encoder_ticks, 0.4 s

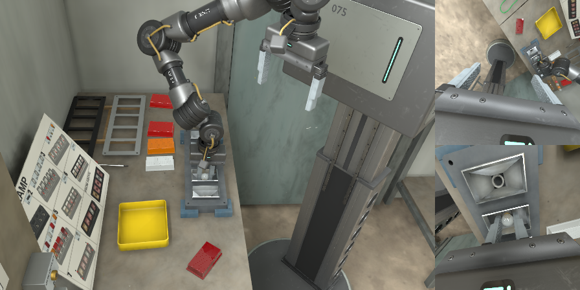R joints 43 50 -103 115 -51 -49 92, 255 -310 45, 3 -3 -100, 76 -65 4, 24. L joints 137 -4 -97 118 -55 36 -139, 315 -39 541, 0 0 -100, 0 -100 0, 110. Torso joints 945. Base. Camera 890 315 967, -55 -51 -66, -71 70 6
2535,2619,876,3356,1467,1494,3097,24,3611,1999,943,3393,1425,2453,467,110,945,0,0,2048

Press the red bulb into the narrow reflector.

2539,2619,877,3364,1453,1494,3110,33,3611,1999,943,3393,1425,2452,467,110,945,0,0,2048
